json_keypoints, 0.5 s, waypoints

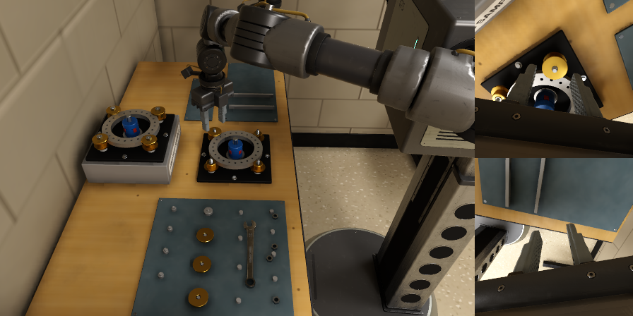R 410 -383 160, 0 1 -100, 50 -87 0, 36. L 545 -88 75, 1 0 -100, -66 -75 -1, 49. Base. Camera 399 752 727, 7 -73 -68, -100 -10 0
{"right": {"points": [409.9, -383.9, 279.7, 396.1, -359.1, 159.9, 423.7, -407.3, 159.6]}, "left": {"points": [544.5, -88.5, 194.6, 522.6, -114.1, 74.3, 568.3, -62.6, 74.8]}, "base": [0.0, 0.0, 0.000]}

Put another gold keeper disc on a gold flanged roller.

{"right": {"points": [409.7, -383.5, 279.1, 395.9, -358.8, 159.3, 423.5, -407.0, 159.0]}, "left": {"points": [540.1, -32.4, 210.7, 517.8, -58.2, 90.5, 563.5, -6.6, 90.8]}, "base": [0.0, 0.0, 0.001]}
